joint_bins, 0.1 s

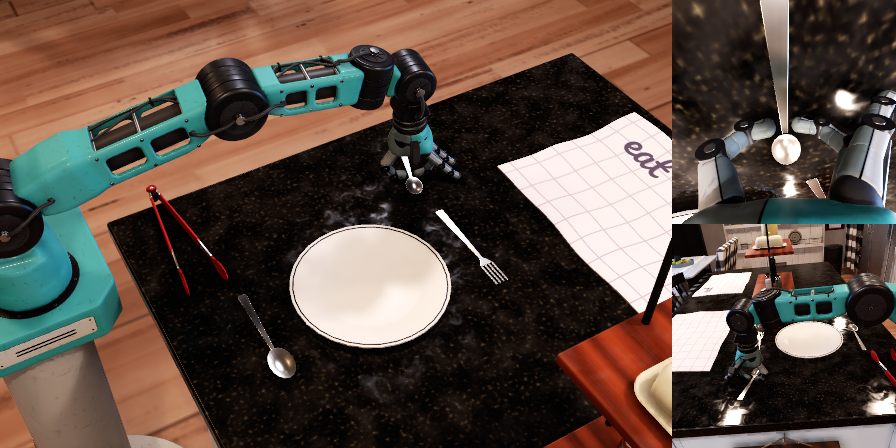R joints 9 69 35 1 73 11, 701 -105 -1, 5 -1 -100, 94 -34 5, 13, tips 0 -15 106, 19 82 112, 0 13 109, -19 82 112. Camera 20 -1114 1106, 32 62 -71, 88 -48 -2

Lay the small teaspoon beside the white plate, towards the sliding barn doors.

128 129 125 128 130 128 17 128 128 128 128 128 128 128 127 128 128 128 128
